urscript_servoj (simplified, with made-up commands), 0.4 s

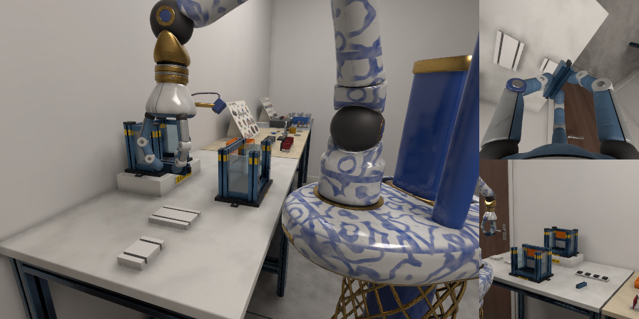R joints -39 15 -46 110 19 58 -75, 473 18 215, 7 8 -99, 50 86 11, 26, tips 0 -19 147, 19 11 146, -19 12 146. Torso joints 593. Base. Camera 437 489 355, -20 -94 -28, -98 21 1
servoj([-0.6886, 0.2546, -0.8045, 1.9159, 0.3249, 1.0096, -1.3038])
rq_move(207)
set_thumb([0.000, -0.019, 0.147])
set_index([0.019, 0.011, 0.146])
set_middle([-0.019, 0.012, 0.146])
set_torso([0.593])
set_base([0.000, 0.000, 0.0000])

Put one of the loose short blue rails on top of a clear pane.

servoj([-0.6880, 0.2551, -0.8043, 1.9154, 0.3257, 1.0096, -1.3047])
rq_move(233)
set_thumb([0.000, -0.005, 0.140])
set_index([0.014, 0.001, 0.143])
set_middle([-0.015, 0.002, 0.143])
set_base([-0.044, -0.054, 0.0001])
